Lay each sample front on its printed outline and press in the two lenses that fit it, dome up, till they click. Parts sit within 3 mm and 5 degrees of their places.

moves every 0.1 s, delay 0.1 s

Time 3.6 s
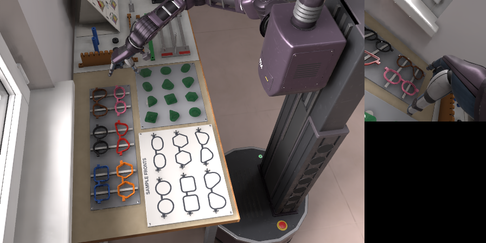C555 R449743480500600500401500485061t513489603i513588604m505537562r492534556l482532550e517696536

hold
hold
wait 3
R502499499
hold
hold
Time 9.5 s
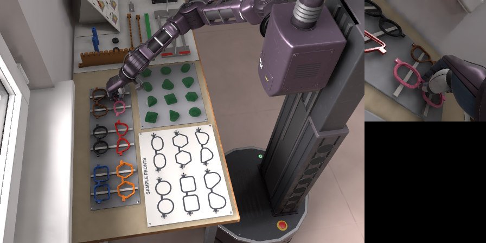C555 R441773475500600500401500483000t513533605i513551605m505537562r492533555l482533550e513710522

R501489500t500507498i501492498r500500497l501500498
R501485500t500506498m500500497l501500498
R503482497r500500498l500500498
R507480491t501507498m500500497r500500498l500500498
R514482481
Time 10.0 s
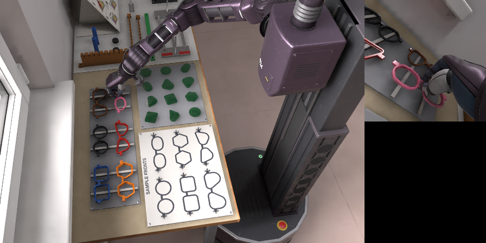C555 R442767474500600500401500483000t513534604i513549605m505537557r492533552l482533546e513708524

R523489470m500500498r500501498l500501498
R529496463e498506493
R530499461
R529500460
R528500458m500500499r500501499l500501499
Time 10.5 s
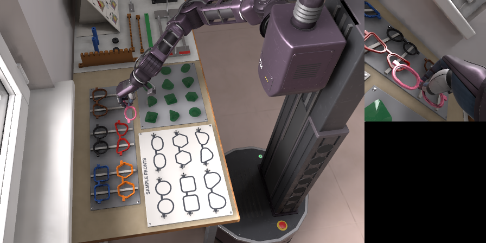C555 R456763456500600500401500484000t513534604i513549605m505538555r492534549l482534544e512711520

R527500457
R526500458
R526499459e491504473
R528497458e482489472
R528496458500499500500e472471468
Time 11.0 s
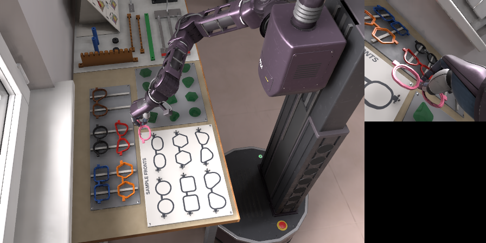C555 R470763435500600500401500484000t513534604i513549605m505538554r492535549l482535544e507714506

R528499459e469462463
R524504467e476468463
R518510477e488483470
R512514487e496495481
R507515494e499499488
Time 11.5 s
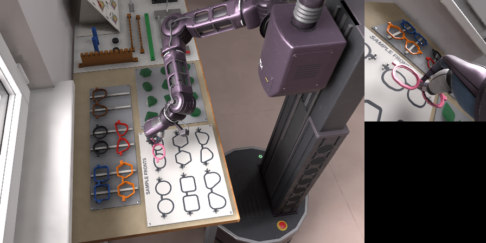C555 R480765421500600500401500483000t513534604i513549605m505538554r492535549l482535544e498702492

R504513498
R502510499e499500495
R501507498
hold
hold
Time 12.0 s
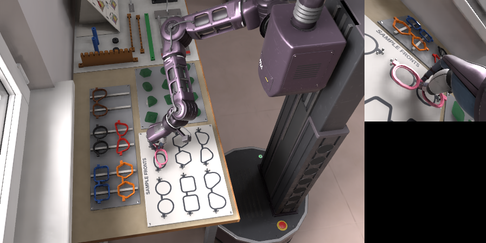C555 R481771420500600500402500483000t513534604i513549605m505538554r492535549l482535544e498702488

R501500500
R501500500
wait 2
R500500498499502503500e499498496
R500501497498503505500
R500501497497503506500e500499495
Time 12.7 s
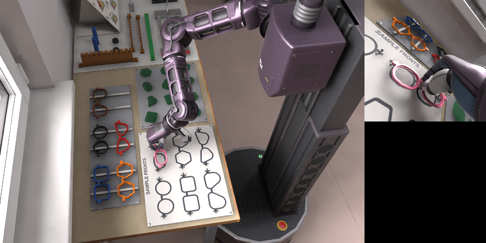C555 R481771419497600499401497485000t513534604i513549605m505538554r492535549l482535544e498702487

R501502498496503506500
R501502498e500500497
R501503499
R500503500
R501504500
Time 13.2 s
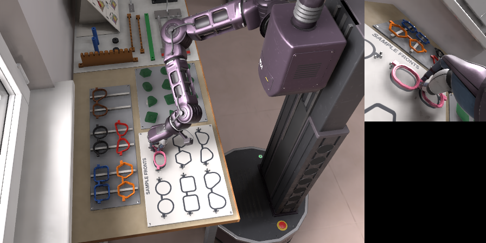C555 R481773419492600495401491488000t513534604i513549605m505538554r492535549l482535544e498703486

R501504500
hold
R501502499
hold
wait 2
Rt501503499i501496499
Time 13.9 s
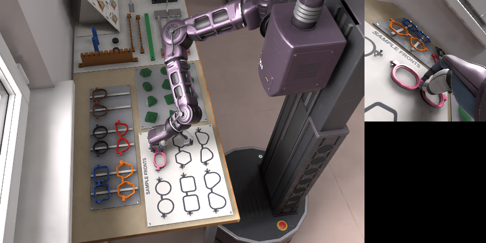C555 R481774419492600495401491488000t513534604i513549605m505538554r492535549l482535544e499703485

Rt501500500i500499500
Rt500498500i500502500
Rt500495500i499504499
Rt500486500i499510499m500500502r500500502l500500501
Rt500483501i499510500m500499504r500499504l500498502
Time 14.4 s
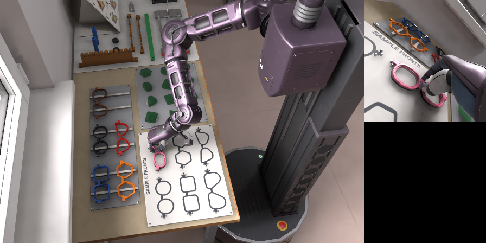C555 R481774419492600495401491488002t513532603i513554605m505537555r492535549l482535544e499703485

Rt500482500i500505500m500500504r500500503l500499502
Rt500484500m500501503r500500503l501498503
Rt500487500m500501503
Rt500491501i500499500m500500502l501499502
Rr500500502
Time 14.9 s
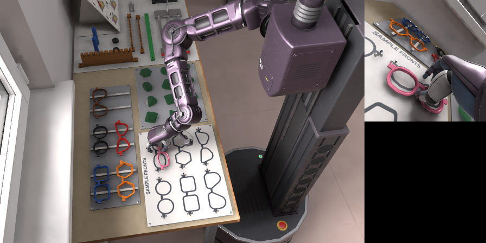C555 R481774419492600495401491488020t513516603i513559605m505538560r492535553l482532548e499703485

Rt500495501m500500501l500500501
Rt499497501m500500501l500500501
Rt499498502r500499501l500500501
Rm500500501l500500501
Rt499499501
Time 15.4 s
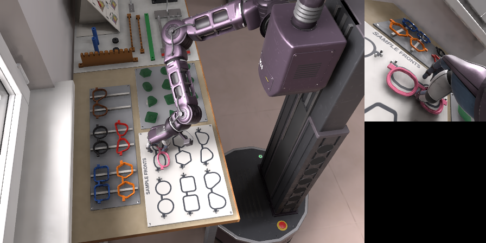C555 R481773419492600495401491488019t513517605i513559605m505537561r492534556l482532549e498703485

Rt499499501
R501502500t499499501m500499501l500501501
R501501500t499500501
R501500500
R501498500t499500500
R501497500
R501496500500500501500t500501499
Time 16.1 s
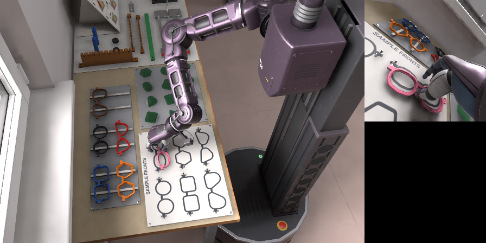C555 R481773419492600495401491488017t512518606i513559605m505536562r492534556l482533550e498703486

hold
Rt500501499
Rt500501499
hold
Rt500501500
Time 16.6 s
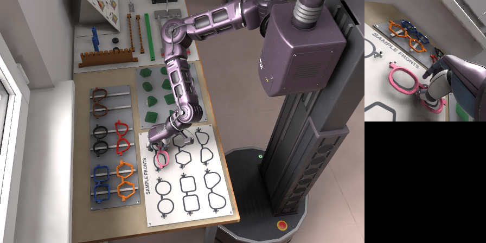C555 R481772419491599495401491488016t512520604i513559605m505536562r492534556l482533550e498703486

hold
hold
R500500499
R498500498501500498500
R496500497501500496500
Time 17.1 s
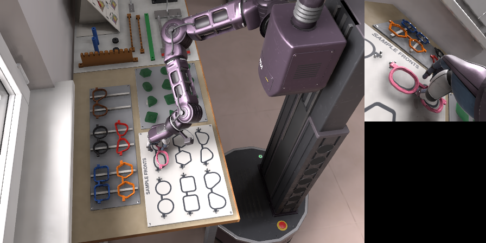C555 R481772419491600495401491488015t512520604i513559605m505536562r492534556l482533550e498703486

R494500497501499496500
R494501498502499496500
R497501499
R500502499t501500500
R501503500
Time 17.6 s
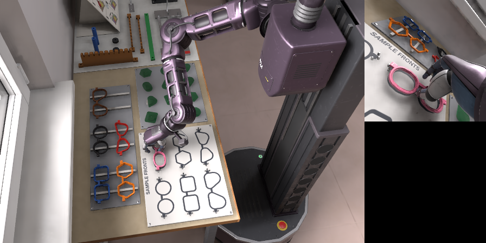C555 R478773418498600498401497487015t512520604i513559605m505536562r492534556l482533550e498702485

R501503500
hold
R501501499
hold
hold
Rt499500500
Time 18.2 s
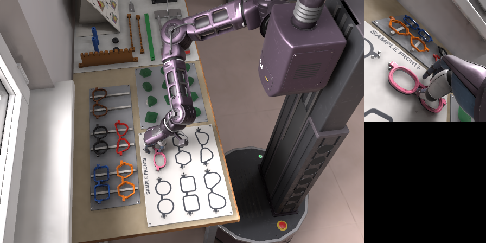C555 R479774418498600498401497487015t513520604i513559605m505536562r492534556l482533550e498702485

hold
R501500499
R502500500
R503500500
R504500500t500499500
R504500499e499498499
R503500499t500498501
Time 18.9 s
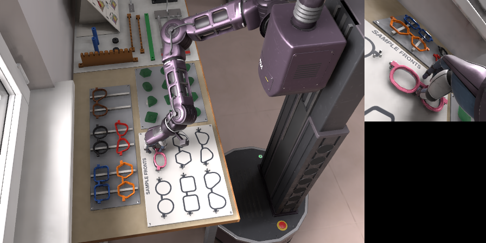C555 R480774418498600498401497487014t512521604i513559605m505536562r492534556l482533550e498702485

R503500499
R503500500t500498501
R503500500t500497500
R503500500
R503500500
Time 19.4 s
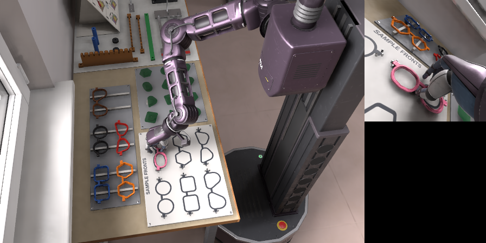C555 R481774419498600498401497487015t512520605i513559605m505536562r492534556l482533550e498702485

R503500500
hold
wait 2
R502500499
R503499499
R503500499t501500500
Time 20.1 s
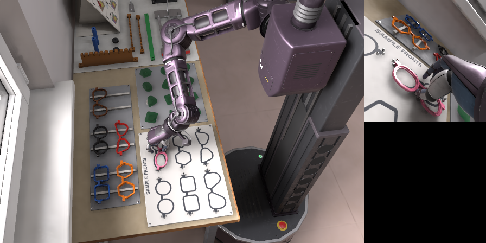C555 R481774419498600498401497487016t512519604i513559605m505536562r492534556l482533550e498702485

R502500499
R502500500
R502500500t500501500
hold
R501500499
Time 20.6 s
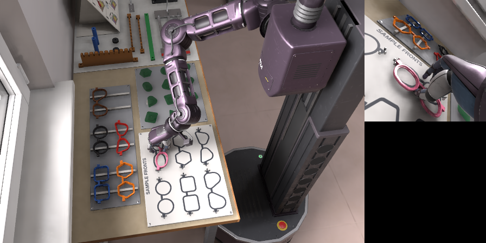C555 R482774419498600498401497487015t513520604i513559605m505536562r492534556l482533550e498702485

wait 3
R501499499e498495498
R501497499
R501495500e496490497
R501494500
R500495500
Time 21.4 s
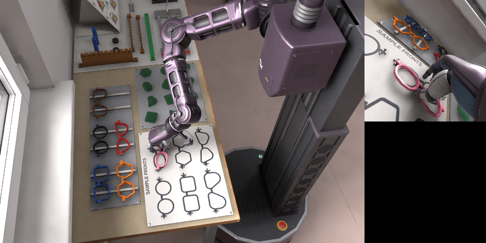C555 R482772419497600498401497487015t513520604i513559605m505536562r492534556l482533550e497699484

R500497499e499495499
R500498499t499501500
hold
hold
hold
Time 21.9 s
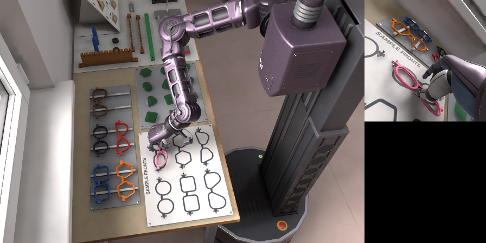C555 R482771419498600498401497487015t512521604i513559605m505536562r492534556l482533550e497698484

hold
R501498500500503500500
R501497501500506500500t500499500
R501497501500507500500
R501498500500507500500
R501498500500507500500t501500500e497493491
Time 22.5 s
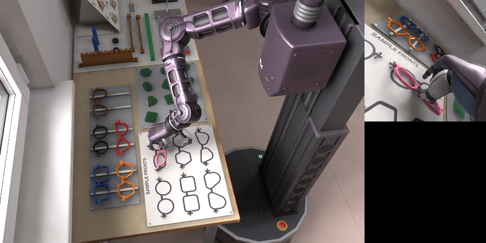C555 R482770419497600498400497494015t512520604i513559605m505536562r492534556l482533550e497699483

R501497500500507500500e495485486
R500496500500507500500e495483485
R500497500501507500500e497486487
R500498500501505500500
R501499500
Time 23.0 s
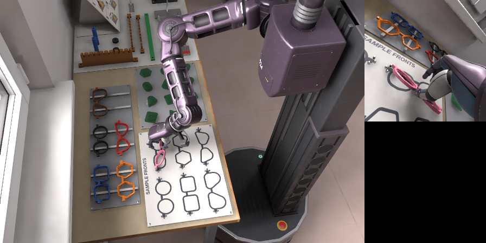C555 R482769420497600498400497507015t513520605i513559605m505536562r492534556l482533550e495692477

hold
hold
hold
hold
hold
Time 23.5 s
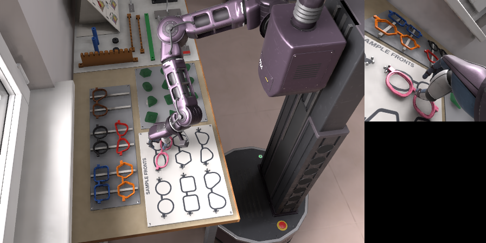C555 R482769420497600498400497508015t513520605i513559605m505536562r492534556l482533550e495692477

hold
Ri500501500
Rt500494501i500508502m500501508
Rt500483502i501516502m499507525
Rt500475500i504524500m499529539
Rt500477497i504520498m500545532
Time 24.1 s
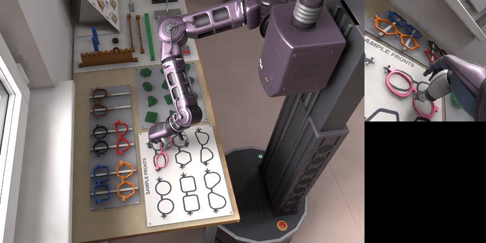C555 R482769420497600498400497508035t513508607i514572607m504539581r492534556l482533550e495692477

Ri506513497m501544516
Rt500493498m501527502
Rm501512499
hold
hold
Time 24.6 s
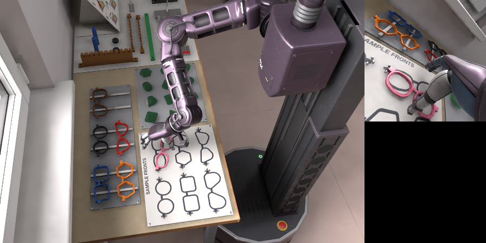C555 R482769420497600498400497508081t513489603i520589604m505589605r492534556l482533550e495692477

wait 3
R503500502500501500500t500513501i500489501m500491500e499494498
R506500506500502500500t500515501i500485501m500487500e498490496
R510500509501503500500t500507500m500487500e498487495
R512500511502503500500t500504500m500495500e498487494
R513500513502504500500t500505500e498485492
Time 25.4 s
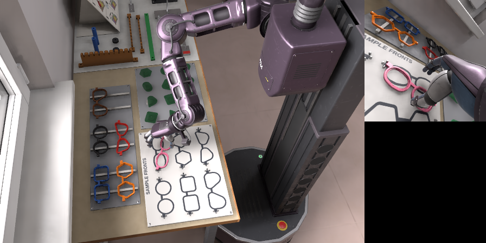C555 R485769423497600499401497511062t513502604i520575605m505576605r492534556l482533550e495689476

R513502513501505499500t500502500m500499500e499487491
R510505509
R506508505501502500500t500499500
R503508501501501500500
R501506499
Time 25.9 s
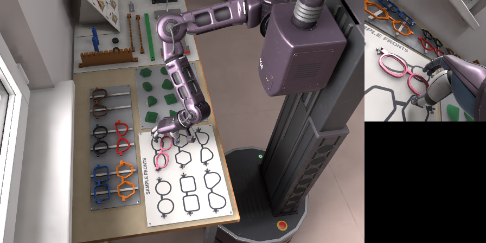C555 R489772428498600500401498516058t513504604i520574605m505575605r492534556l482533550e494686473

R501504499
R501503500
hold
hold
R500500499
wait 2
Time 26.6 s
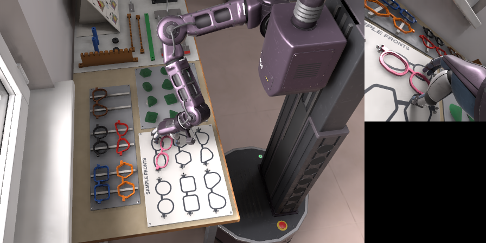C555 R489774428498600501401498516058t513504604i520574605m505575605r492534556l482533550e495687473

Rt500506500i500494500m500495500
hold
Rt500505500i500495500m500495500
Rt500505500i500495500m500495500
Rt500505500i500495500m500495500
Ri500495500m500495500
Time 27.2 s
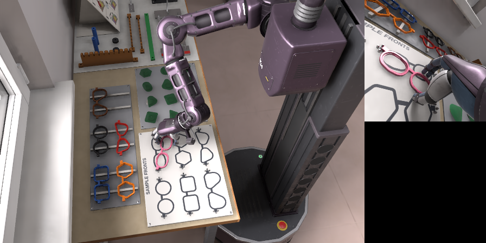C555 R489774428498600501401498516046t513510604i520568605m505569605r492534556l482533550e495688472

Rt500504500i500495500m500495500
Rt500504500i500495500m500495500
Rt500499500i500495500m500495500
Rt500502500i500499500m500499500
Rt500507499i499498499m500498499r500500498l500500498
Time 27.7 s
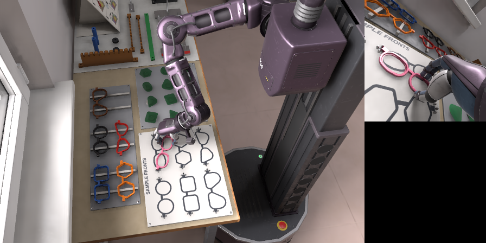C555 R489773428498600501401498516033t513515604i520560605m505561605r492533556l482533550e495687473

Rt500509499i499497499m500497499
Rr500500497l500500498
Ri500498500l500500498
Rt500501500i500502501m500501500r500500499l500500499
R501500500t500493500i500510501m500508500r500500502l500500501
R501500500500500499500t500487500i500515500m500513500l500499502
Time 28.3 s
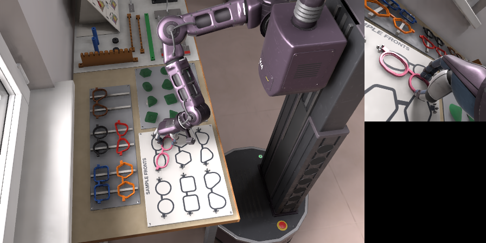C555 R489773428498600501401498516030t513517604i520558605m505561605r492533552l482533547e495687473

R501500500500500497500t500486500i500515500r500500503l500500502
R501500499m500506500
Rt500497500i500503500l500500501
R502501499
hold
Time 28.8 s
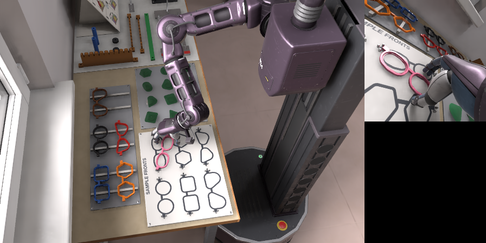C555 R489774428501600501401501516059t513503604i520575605m505574605r492533556l482533550e495687473

R501501500
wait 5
R500501500m500501501
hold
hold
R501501500
Rm499502500
hold
hold
Rm499502501
hold
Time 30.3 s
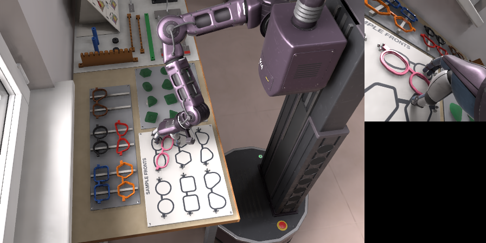C555 R490774428500600501401500516059t513504604i520575605m505574605r492533556l482533550e495688473

Rm500502501
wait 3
Rt500505500i500495500m500496500
Rm500495500
Rt500505500i500495500
Rt500505500i500495500m500495500
Rt500505500i500495500m500495500
Rt500504500i500495500m500495500
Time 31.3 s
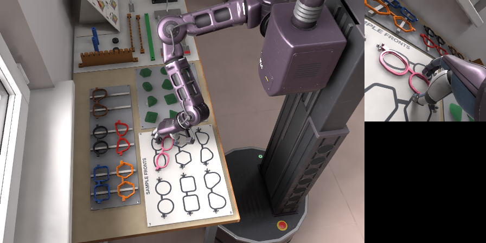C555 R489774428500600501401500516047t513510604i520568605m505571605r492533556l482533550e495687473

R501500499t500504500i500495500m500495500
Rt500504500i500495500m500495500
R501501499t500499500i500501500m500495500
Rt500499500i500499500m500499500
R501501500t500505500i500497500m500498500r500500499l500500499
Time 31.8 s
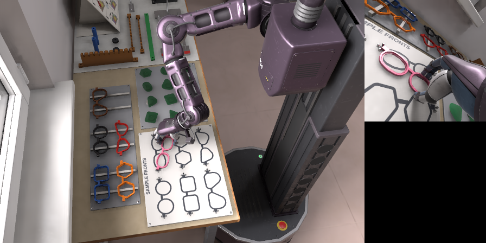C555 R489774428500600501401500516039t513513605i520564605m505564605r492533556l482533550e495688473

Rt500507499r500500497l500500498
Ri500496499l501500498
Rt500506499i500495499m500497499r500500497l501500498
Rl500500498
Rr500500498
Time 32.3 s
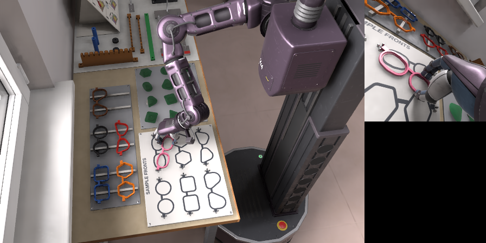C555 R490774428501600500401501516032t513518604i520562605m505562605r492533552l483533547e495687473

R501500499l500501498
R501499499r500501499
R501498499
R501497500t501505500m500498500r499501499
R501495500
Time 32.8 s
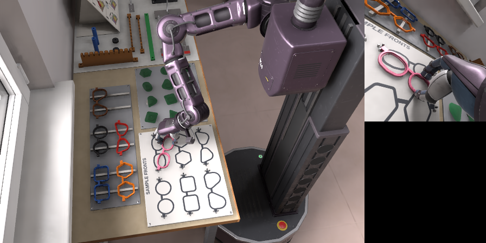C555 R490773428501600501401501516032t512517604i520561605m505562605r492534550l482534545e495687474

R501494500
R501495499
R501496499t501506499i500496500m500497500r500501499
hold
hold
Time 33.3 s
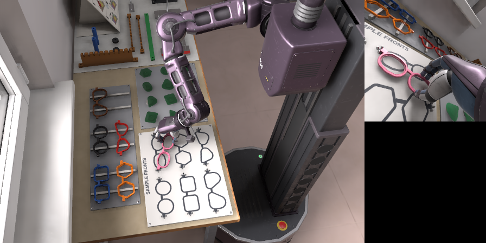C555 R490771428501600501401501516031t513517605i520561605m505561605r491535550l482534545e494686474

hold
R498500500500498500500
R496500500500496500500t500503500i499497500m500497500
R501500499500500500500t499501501i500496500m500496500r500498506l500499505
Rt499501501i500496500m500496500
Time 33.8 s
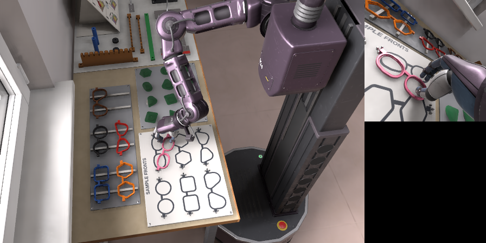C555 R489771428501600501401501513020t513524604i520556605m505557605r491535550l482534545e494685475

Rt499502500i500496500m500496500r500499505
Rt500504500i500496500m500496500
Rt500504500i500496500m500496500
Rt500504500i500495500m500496500
Rt500504500i500495500m500496500
